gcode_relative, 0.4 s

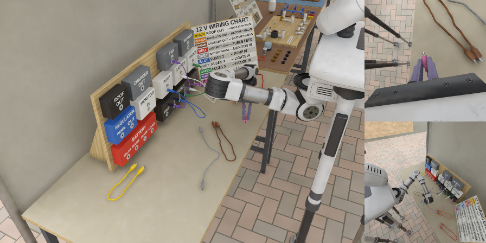R 507 -97 72, -14 48 -87, 96 28 1, 12. Base. Camera 145 1166 1051, 39 -69 -61, -88 -46 -4

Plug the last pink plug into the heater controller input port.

G91 G1 X9.9 Y-20.9 Z58.1 A-0.8 B0.1 C-10.2 S0.2
